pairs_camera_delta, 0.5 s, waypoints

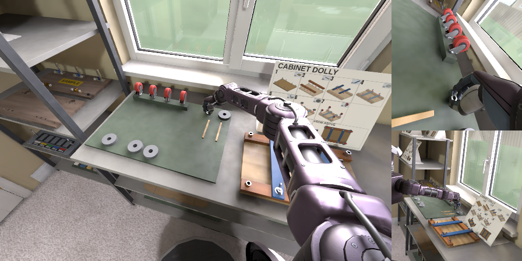R 64 -90 788, 0 66 75, -52 -64 56, 7, tips 13 31 104, 20 51 105, 4 51 104, -8 34 50, -18 33 45. Base. Head -15 49. Camera 558, 0 -66 -75

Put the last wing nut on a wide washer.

position x=+54 y=-8 z=-64 rotation rx=+0.0 ry=+8.2 rz=+9.3 grip=-7 thumb thumb_x=+2 thumb_y=+15 thumb_z=-6 index index_x=-2 index_y=-11 index_z=-4 middle middle_x=+0 middle_y=-7 middle_z=-3 ring ring_x=+0 ring_y=+1 ring_z=-3 little little_x=+0 little_y=+1 little_z=-2 | base forward=+0 left=+0 turn_left=+0.0 | head pan=+0.1 tilt=+0.0
